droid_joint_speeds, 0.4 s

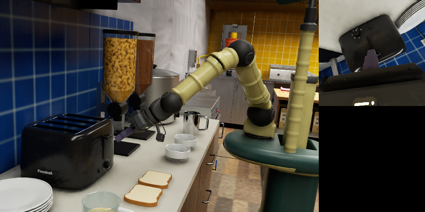R joints -72 43 -27 94 -66 17 122, 542 463 157, 76 16 -63, -1 97 25, 0. Torso joints 682. Camera 125 1449 500, 27 -94 -20, -96 -28 6

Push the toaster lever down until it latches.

[0.33, 0.03, 0.50, -0.49, 0.41, 0.74, -1.00, 1.00, -0.001]
